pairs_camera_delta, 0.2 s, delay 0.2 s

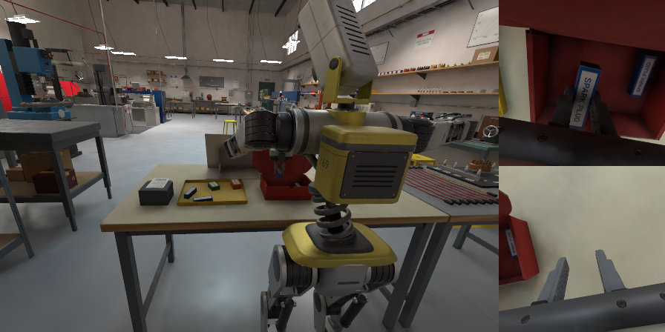R 496 -29 1030, -7 78 63, 100 1 10, 39. L 154 33 1082, -5 95 32, 100 4 3, 23. Base. Camera 485, 5 -95 -32

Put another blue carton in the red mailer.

R: position x=+0 y=+0 z=+0 rotation rx=+0.0 ry=+0.0 rz=+0.1 | L: position x=+75 y=+38 z=+36 rotation rx=+0.5 ry=-4.8 rz=-1.8 grip=-10 | base forward=+0 left=+0 turn_left=+0.0
